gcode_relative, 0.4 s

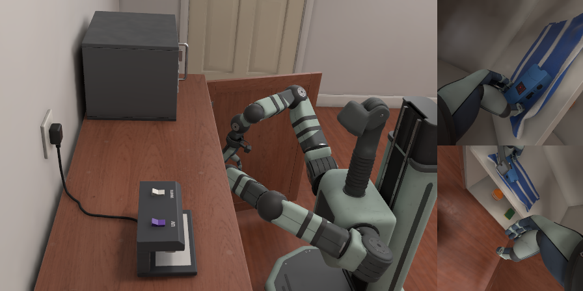R 366 -330 549, -47 -6 -88, 88 -8 -46, 30, tips 13 18 105, 17 61 106, 4 61 105, -11 61 102. L 575 -183 454, 14 -6 -99, -97 21 -15, 34, tips 12 -13 105, 19 -60 106, 4 -61 105, -11 -62 102. Camera 657 1103 1512, -13 -85 -51, -99 11 8

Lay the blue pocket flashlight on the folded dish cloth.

T2 G91 G1 X-0.1 Y0.0 Z5.1 A0.0 B0.0 C0.0 S41.2
T2 M100 (thumb) -0.1 5.6 0.1
T2 M100 (index) 0.0 -5.9 0.2
T2 M100 (middle) 0.0 -5.6 0.2
T2 M100 (ring) 0.0 -5.4 0.1
